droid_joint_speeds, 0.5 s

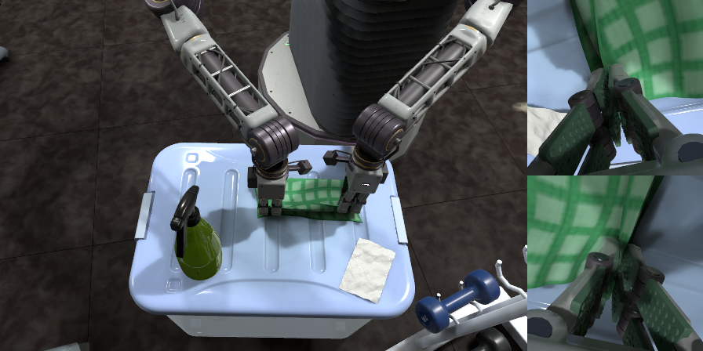R joints 40 52 -54 86 62 -82 -53, 575 -372 415, 0 -1 -100, 98 -19 0, 6. L joints 68 -14 -94 42 73 -67 -43, 605 -193 421, 9 -11 -99, -98 19 -11, 2. Torso joints 13. Camera 1094 -486 1276, -57 11 -81, 17 98 1

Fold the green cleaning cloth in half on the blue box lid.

[0.04, -0.01, 0.02, 0.00, 0.01, -0.06, 0.00, 0.94, 0.07, 0.07, -0.05, 0.13, -0.01, 0.05, 0.08, 1.00, -0.001]
